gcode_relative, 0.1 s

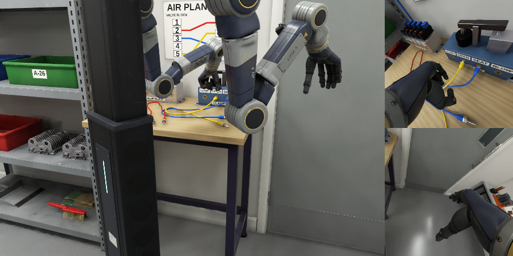R 417 -267 1071, 0 0 -100, 100 0 0, 96, tips 15 -12 123, 21 106 124, 4 106 125, -13 107 122, -28 104 102. L 530 279 949, 24 -15 -96, -12 -98 13, 15, tips 17 -26 106, 17 -68 108, 7 -44 74, -10 -40 66, -21 -39 59. Base. Camera -486 -710 1276, 62 70 -34, 75 -67 -1

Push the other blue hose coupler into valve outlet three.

T2 G91 G1 X-4.9 Y-7.1 Z-2.1 A0.7 B-0.4 C-4.1 S15.0
